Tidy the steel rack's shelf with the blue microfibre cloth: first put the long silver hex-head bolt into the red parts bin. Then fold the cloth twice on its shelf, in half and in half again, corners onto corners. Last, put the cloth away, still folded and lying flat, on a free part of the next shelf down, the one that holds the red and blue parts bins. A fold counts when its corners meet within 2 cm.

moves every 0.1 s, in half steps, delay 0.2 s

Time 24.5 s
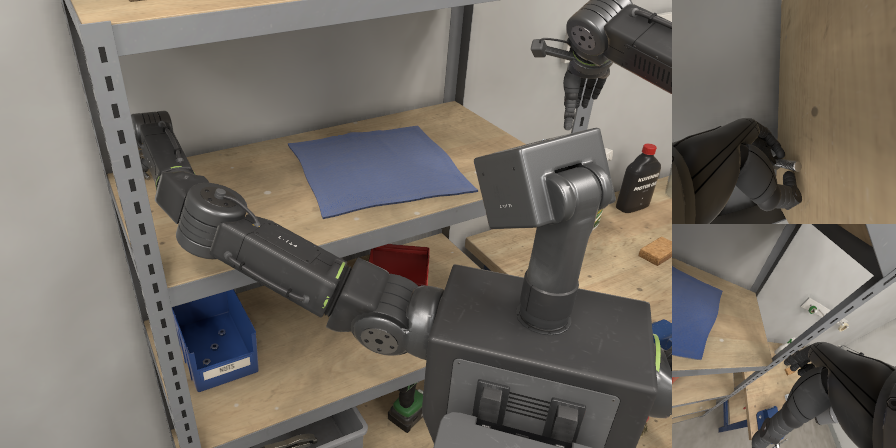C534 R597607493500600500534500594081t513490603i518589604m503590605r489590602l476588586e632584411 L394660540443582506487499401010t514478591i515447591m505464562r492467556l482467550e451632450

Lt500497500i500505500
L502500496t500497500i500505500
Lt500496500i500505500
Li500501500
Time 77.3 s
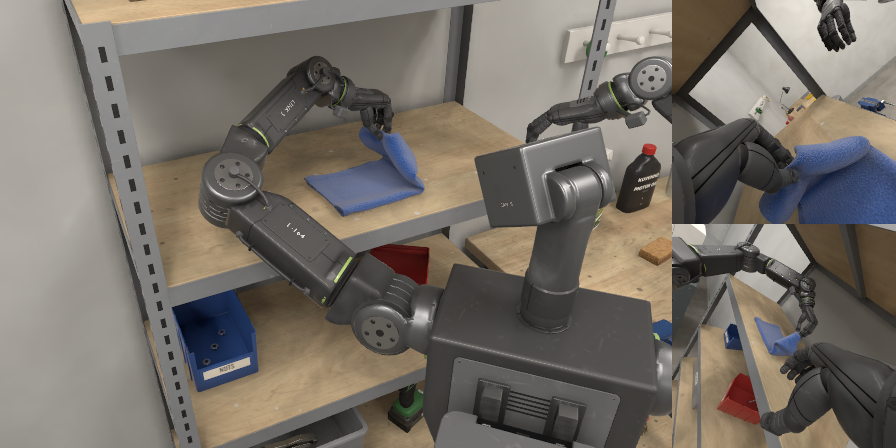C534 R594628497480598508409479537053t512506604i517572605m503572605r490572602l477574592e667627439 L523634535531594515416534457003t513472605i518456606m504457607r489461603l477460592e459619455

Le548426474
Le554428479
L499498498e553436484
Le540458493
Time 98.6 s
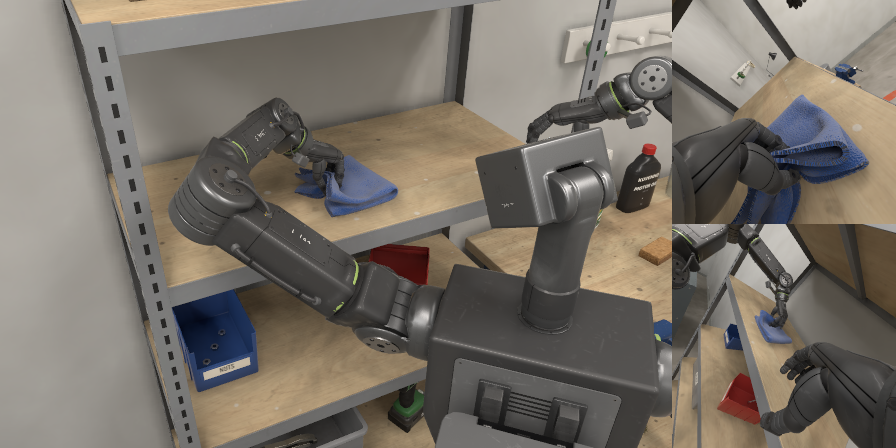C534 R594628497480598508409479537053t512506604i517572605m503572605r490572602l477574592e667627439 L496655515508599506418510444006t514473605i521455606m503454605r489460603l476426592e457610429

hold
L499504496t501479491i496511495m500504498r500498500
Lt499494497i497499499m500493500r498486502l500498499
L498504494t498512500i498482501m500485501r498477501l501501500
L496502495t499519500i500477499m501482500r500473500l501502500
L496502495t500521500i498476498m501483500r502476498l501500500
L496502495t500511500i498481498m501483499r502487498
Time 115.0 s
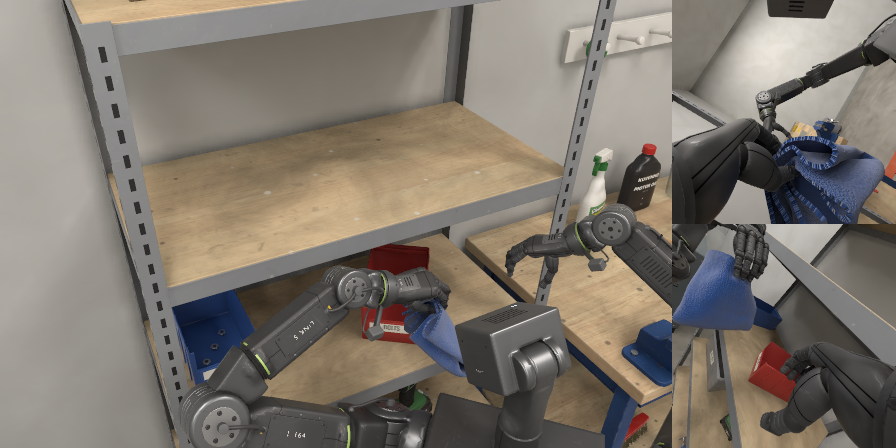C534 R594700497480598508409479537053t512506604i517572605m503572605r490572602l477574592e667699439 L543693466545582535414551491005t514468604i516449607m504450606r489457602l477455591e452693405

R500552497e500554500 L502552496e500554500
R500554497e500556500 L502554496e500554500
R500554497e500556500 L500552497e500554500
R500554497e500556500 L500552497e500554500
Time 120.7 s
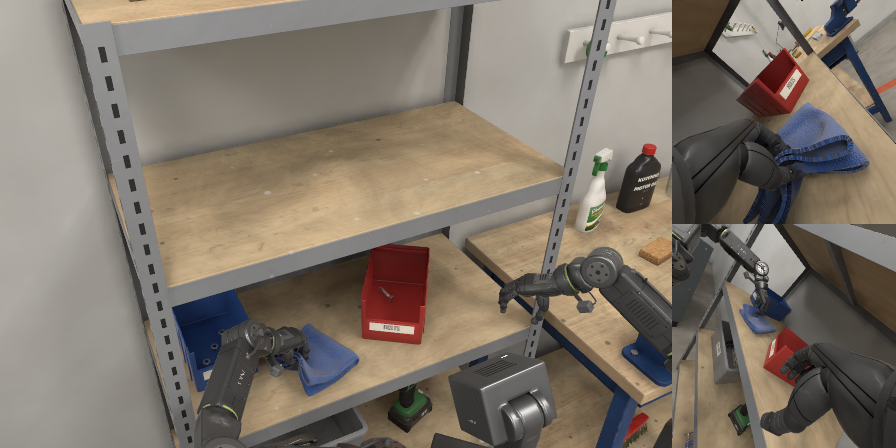C534 R594722497480598508409479537053t512506604i517572605m503572605r490572602l477574592e667722439 L476757498512598518432521430005t514469605i521452606m503452605r489458602l476457591e450722402

L503512498
L503510498
L503504498
hold
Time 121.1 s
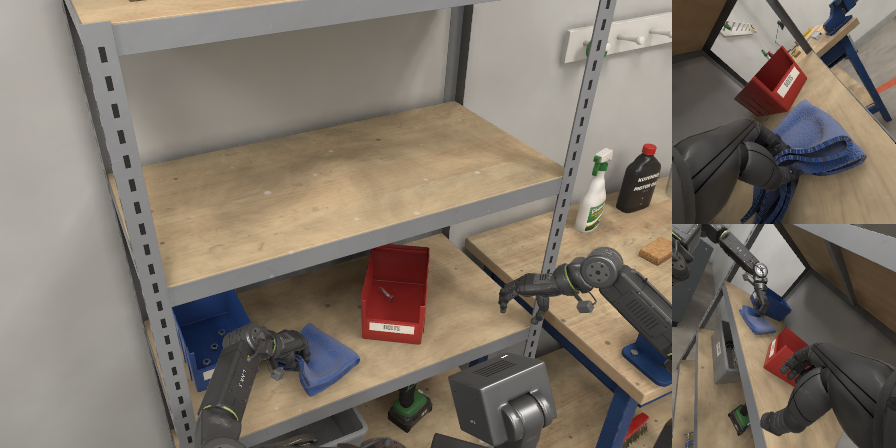C534 R594722497480598508409479537053t512506604i517572605m503572605r490572602l477574592e667722439 L476759498512598518432521430005t514469605i521452606m503452605r489459602l476457591e450722402

hold
L502502499498500501500t502475489i496514494r500499500l500499501
L500502497497500502500t500488495i497505497m500499499r499492501l498492502
L500502497495500504500t499508499i499489499m500487500r499479501l499481501
L500500497495500504500t500519500i499484499m500486500r499477500l500479500
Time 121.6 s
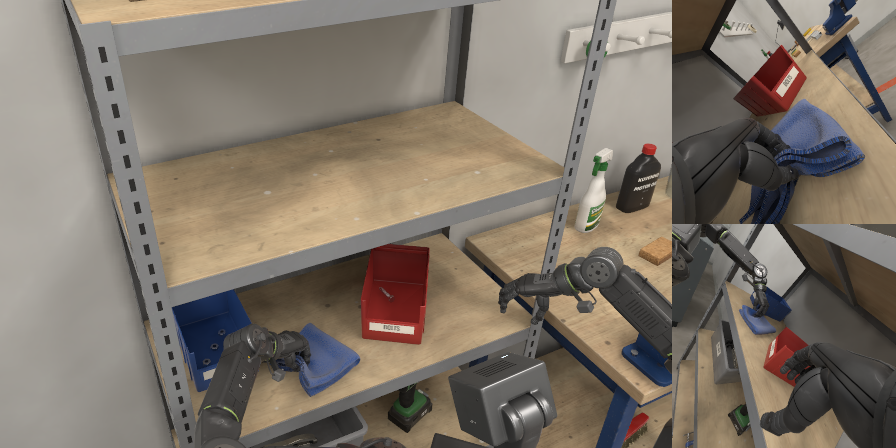C534 R594722497480598508409479537053t512506604i517572605m503572605r490572602l477574592e667722439 L476760498512598517432521430005t514469605i520452606m503452605r489458602l476457592e450722402

L500500497495500504500t500521500i498482499m501484500r501485499l501485499
L500498497495500504500t500516500i498485499m501486500r501491499l501491499
L499498496495500504500t500506499m501489499l501494499
L499498496495500504500t500501500i500499500m500496500
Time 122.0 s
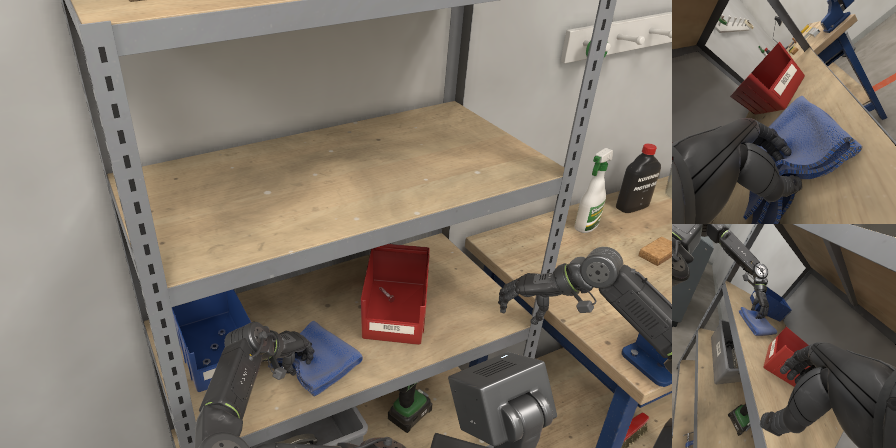C534 R594722497480598508409479537053t512506604i517572605m503572605r490572602l477574592e667722439 L476760498510598515431517429034t513484605i518437605m503437605r489436603l476436593e451721403

L500500497495498504500t500499500i501503501m500502500
L500500497495498504500m499504501
L500500497495500504500
Li500501500
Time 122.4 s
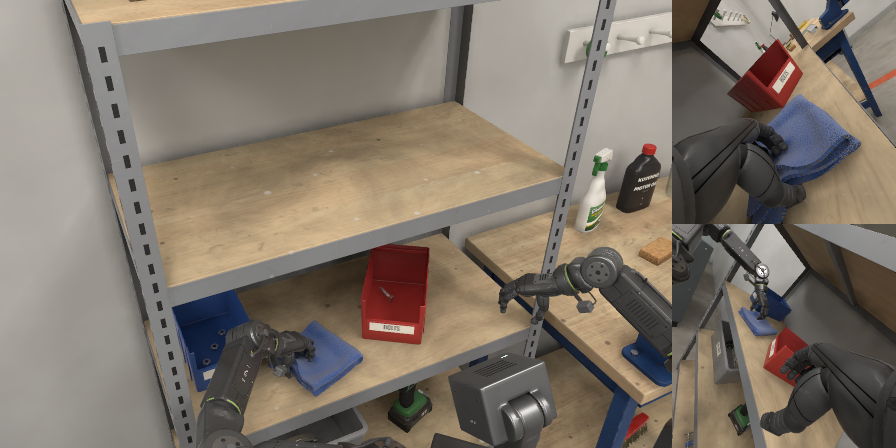C534 R594722497480598508409479537053t512506604i517572605m503572605r490572602l477574592e667722439 L476760497507599511431513428047t513490604i518431605m504430605r489432602l477430592e451718404

L499498496497500502500m500501500
hold
L499498496m500501500
hold
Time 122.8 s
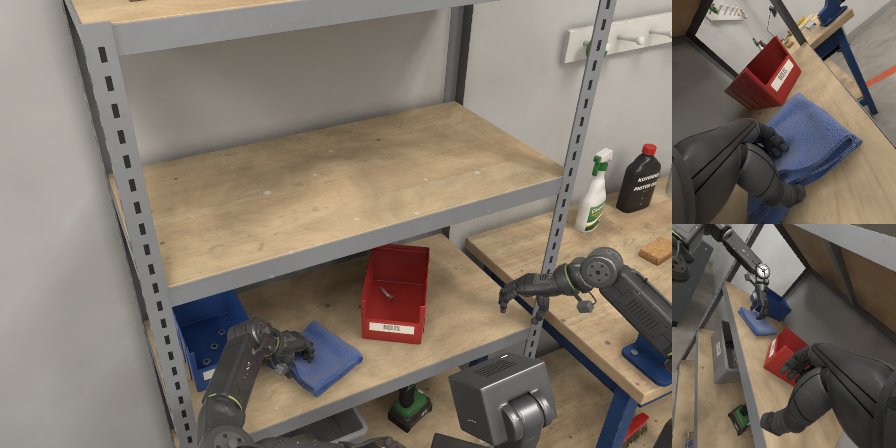C534 R594722497480598508409479537053t512506604i517572605m503572605r490572602l477574592e667722439 L476760497506599509431511428045t512489604i518432605m503432605r489432602l477430592e451718404

hold
L500500497
L500498497m500501499
L502488496502500499500
L503476498502502496500
L502456499504502495500e496506501
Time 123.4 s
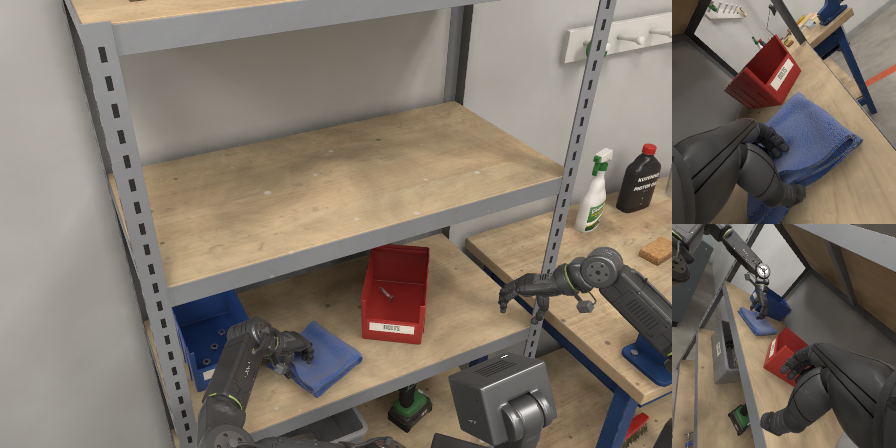C534 R594722497480598508409479537053t512506604i517572605m503572605r490572602l477574592e667722439 L475760497506599509431510428045t512489604i518432605m503432605r489432602l477430592e452717404

L503440500505502494500m500500501e495506504
L503430500507502492500
L504430499506502491500
L504440499504502492500
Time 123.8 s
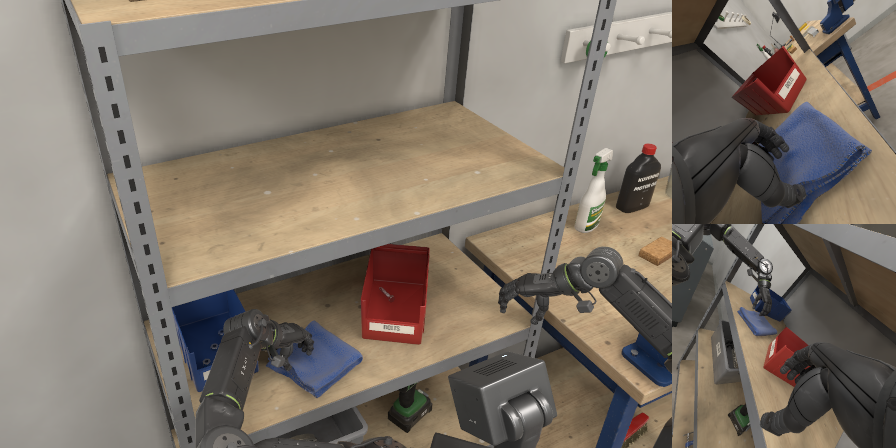C534 R594722497480598508409479537053t512506604i517572605m503572605r490572602l477574592e667721439 L476751497510599511431515429044t512489604i518432605m503433605r489432602l477430592e451718404

L502456499504502495500
L502474499
hold
hold
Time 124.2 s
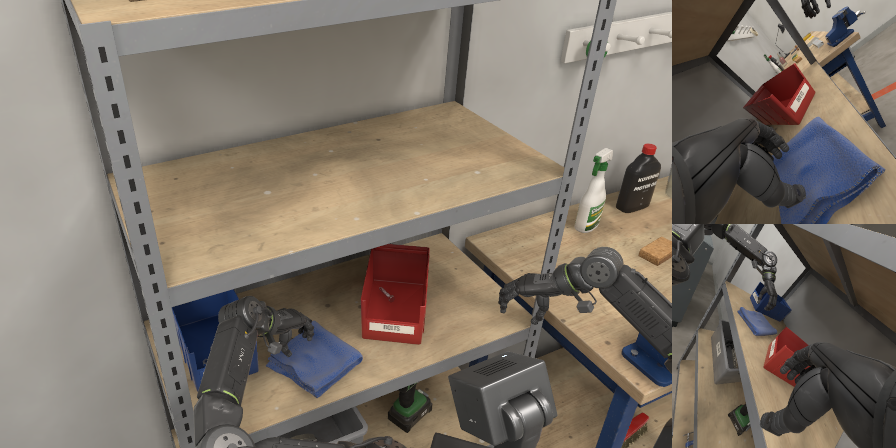C534 R594722497480598508409479537053t512506604i517572605m503572605r490572602l477574592e667722439 L476743497513598513431519430044t512489604i518432605m503433606r489432602l477430592e451718405

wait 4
L502498499
hold
hold
L499508498500498503500
L493520498499496508500
L489536498497492520500e504496495
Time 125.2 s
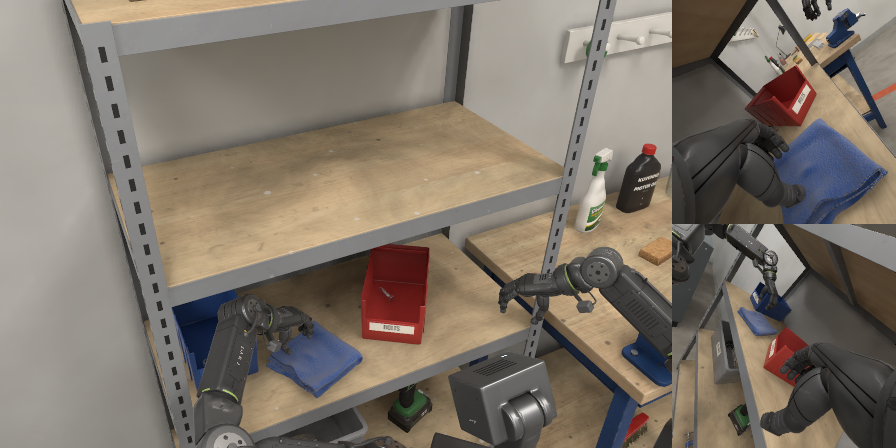C534 R594722497480598508409479537053t512506604i517572605m503572605r490572602l477574592e667722439 L476743498513598513431519430044t512489604i518432605m503433606r489432602l477430592e451717405

L486548498497488525500e504498495
L488552497497488522500e502500493
L490552497498492517500
L496548498
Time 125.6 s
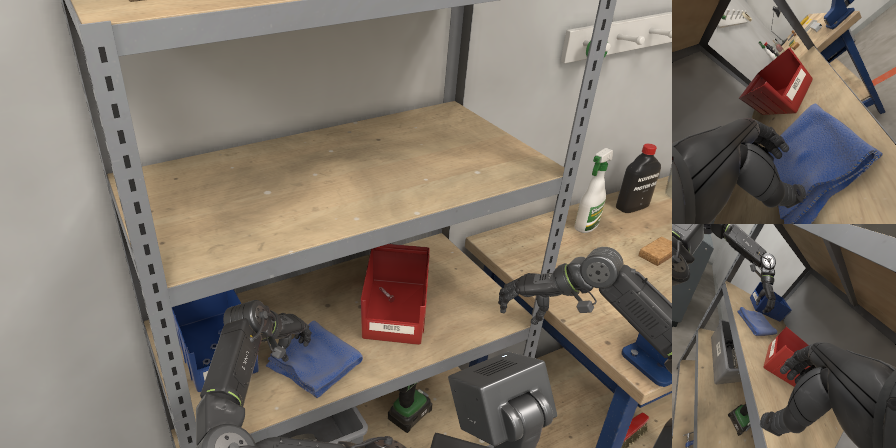C534 R594722497480598508409479537053t512506604i517572605m503572605r490572602l477574592e667722439 L473750498501599512433509426044t512489604i518432605m503433606r489432602l477430592e452717404

L499544498
L500534497
L502524496
hold
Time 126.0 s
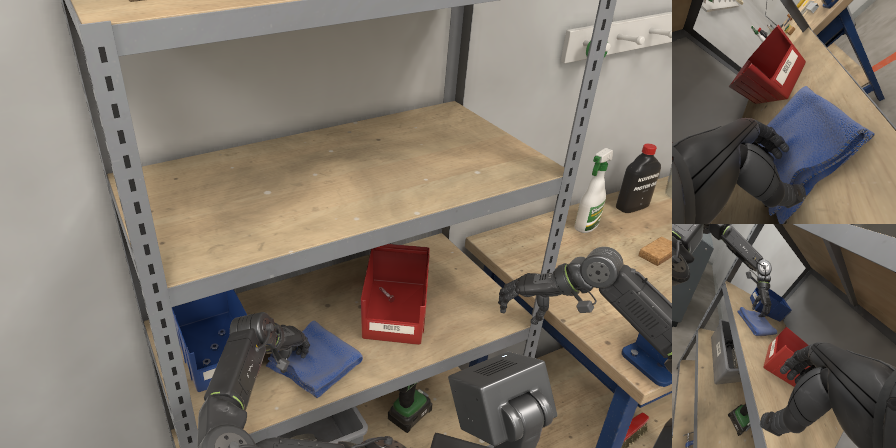C534 R594722497480598508409479537053t512506604i517572605m503572605r490572602l477574592e667722439 L472759498496599511434506425044t512489604i518432605m503433606r489432602l477430592e452717403

L500504497
hold
hold
hold
L503500500t500495500i500505500m500505500r500505500l500505500
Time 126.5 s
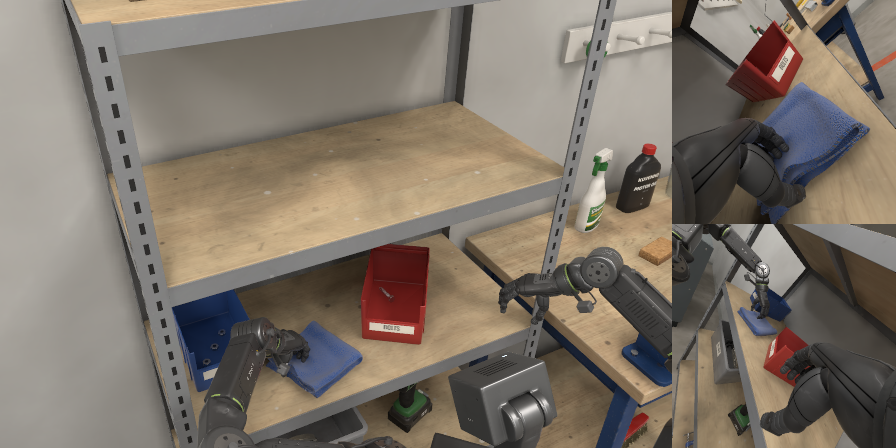C534 R594722497480598508409479537053t512506604i517572605m503572605r490572602l477574592e667722439 L472760498496599511434506425044t512489604i518432605m503433606r489432602l477430592e452717403

L504498502
L507498502t500495500i500505500m500506500r500505500l500505500
L507498502t500496500i500505500m500506500r500506500l500505500
L507500502t500496500i500505500m500506500l500505500
L504500502t500496500i500505500m500506500r500506500l500505500
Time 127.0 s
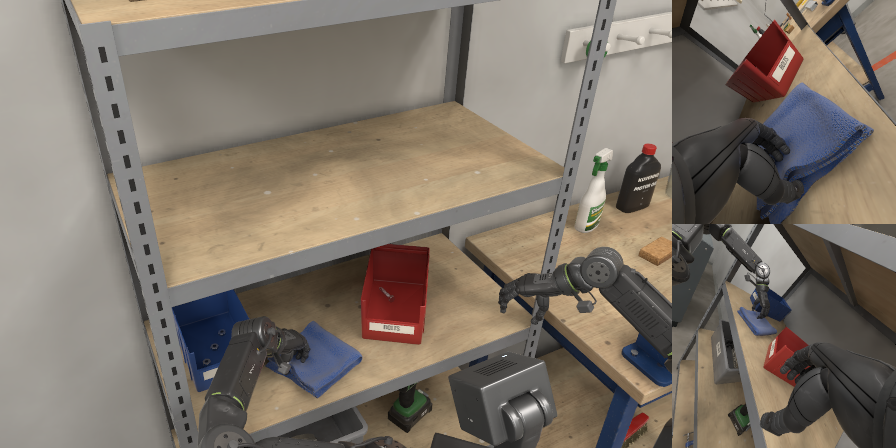C534 R594722497480598508409479537053t512506604i517572605m503572605r490572602l477574592e667722439 L473760499496599511434506425034t513485604i518437605m503438606r489437602l476436592e452717404

L504500502t500496500i500506500m500506500r500506500l500505500
L505498504t500496500i500506500m500506499r500506500l500505500
L507498502t500496500i500506500m500506499r500506500l501505500
L507498502t500496500i500506500m500506500r500506500l501505500
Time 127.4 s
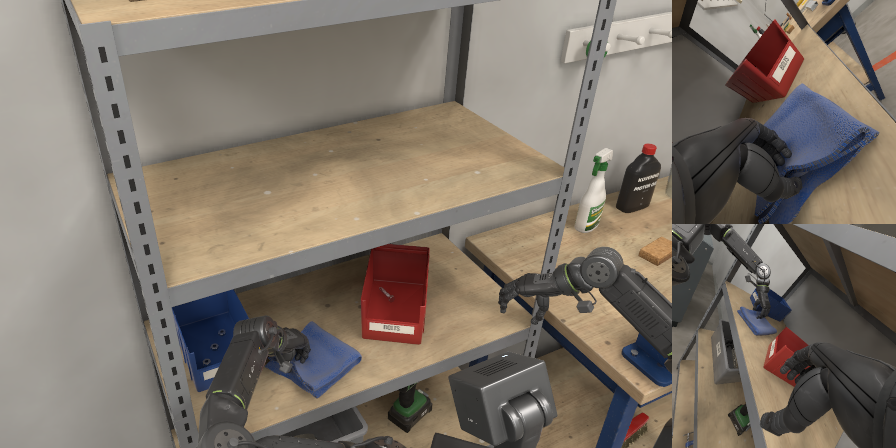C534 R594722497480598508409479537053t512506604i517572605m503572605r490572602l477574592e667722439 L474760500496599511434506425022t513480604i518444606m503446606r489446602l476443592e452717405

L506500501t500495500i500506500m500505500r500506500l500505500
L504500502t500495500i500507500m500505500r500506500l500505500
Lt500495500i500507500m500506500r500506500l500505500
Lt500495500i500508499m500506500r500506500l500505500
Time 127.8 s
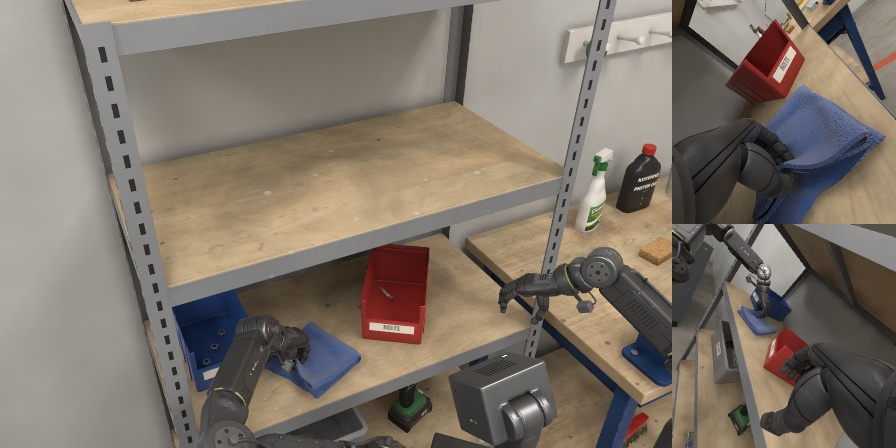C534 R594722497480598508409479537053t512506604i517572605m503572605r490572602l477574592e667722439 L475760500496599511434506425011t513475605i518451606m503452606r489453603l477449592e452716406

L502498499t500494500i500509498m500506499r500506499l500505500
Lt500492500i500508498m500507499r500505499l500505500
Lt500492498i499505498m500503498l500506500
Lt501483494i499509496m501506497
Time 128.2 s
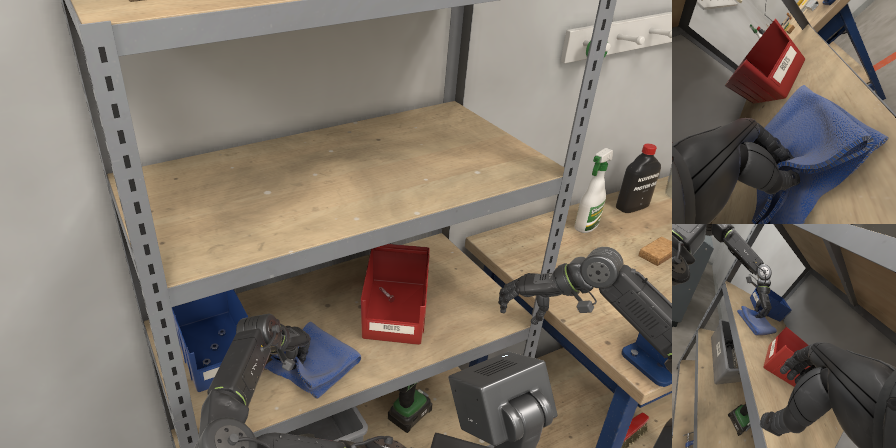C534 R594722497480598508409479537053t512506604i517572605m503572605r490572602l477574592e667722439 L475760501496599511434506425005t513474606i518456606m503457606r489460602l477456592e452716406

Lt502474490i498514494m501509496
Lt503473489i498516493m501510496
Li497515494
hold
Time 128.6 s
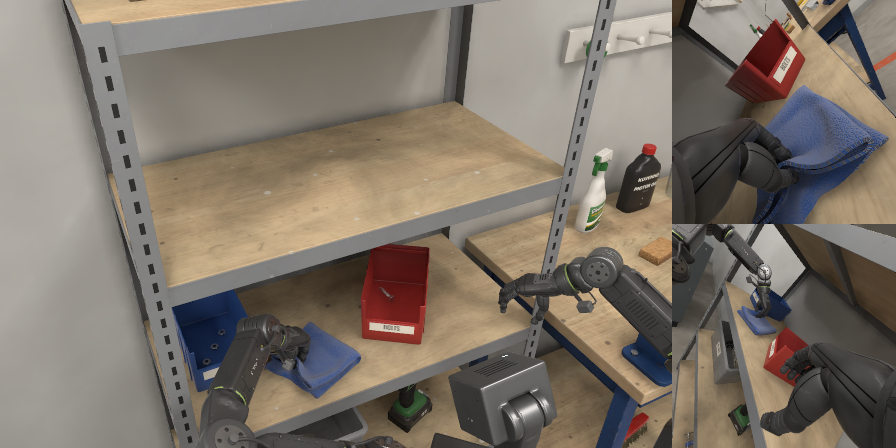C534 R594722497480598508409479537053t512506604i517572605m503572605r490572602l477574592e667722439 L475760501496599511434506425002t513473605i519457606m502459606r489462602l476460592e451716406

hold
L500490497t502473489
L500480497
L500464497
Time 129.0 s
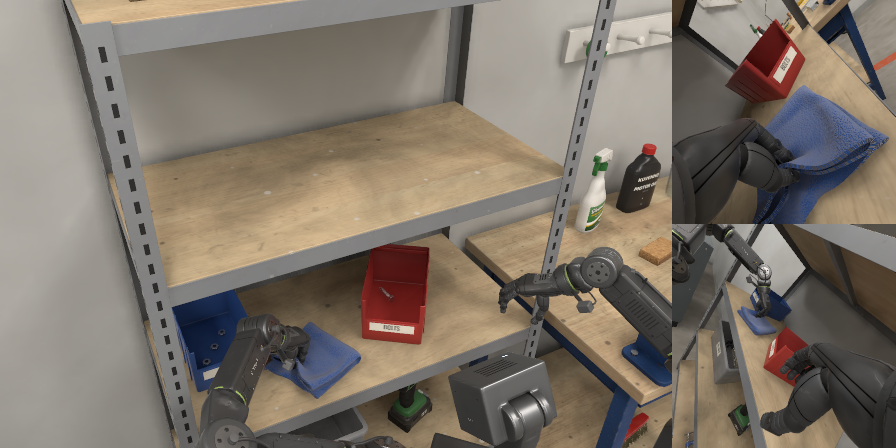C534 R594722497480598508409479537053t512506604i517572605m503572605r490572602l477574592e667722439 L475760501496599511434506425001t513472605i520459605m502460606r489462602l476460592e452716406

L502452496e501496502
L503450498
L503458498
L502474499
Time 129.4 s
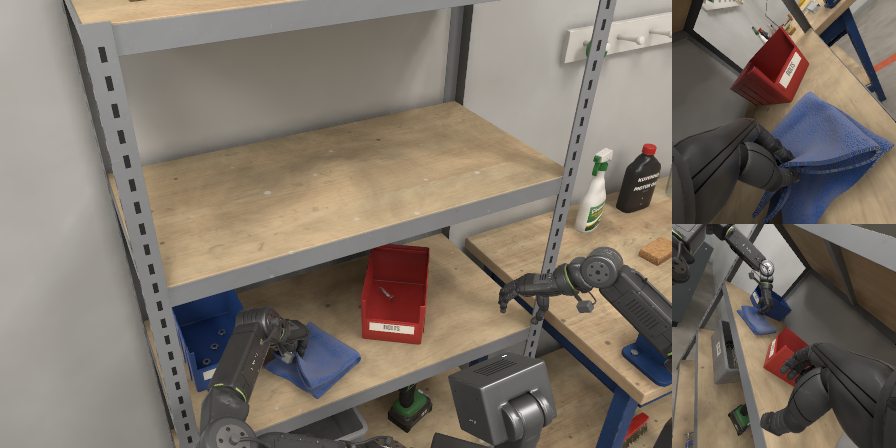C534 R594722497480598508409479537053t512506604i517572605m503572605r490572602l477574592e667722439 L475754501496599511434506425000t513472605i520459605m502460606r489462602l476460592e452715406

hold
L500496497
hold
hold
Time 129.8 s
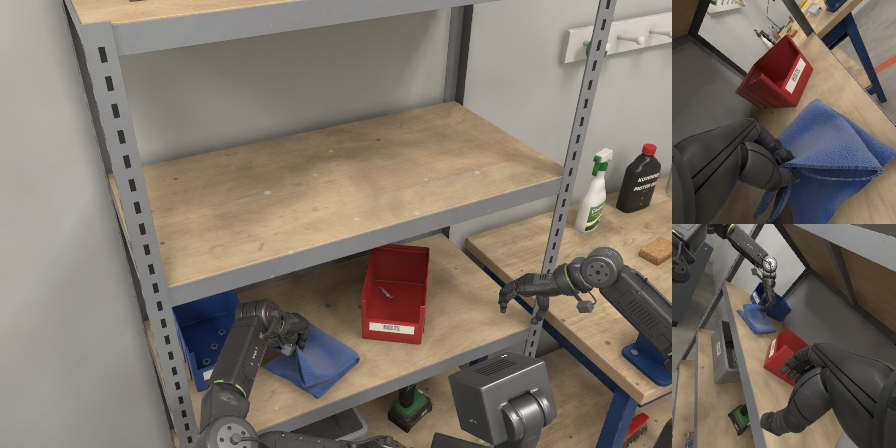C534 R594722497480598508409479537053t512506604i517572605m503572605r490572602l477574592e667721439 L475750501496599511434506425000t513472605i520458605m502460606r489462602l476460592e452715407

L501502494503498498500
L501508492508496494500
L500520487511496492500
L499528486513494490500
L499532488510496493500
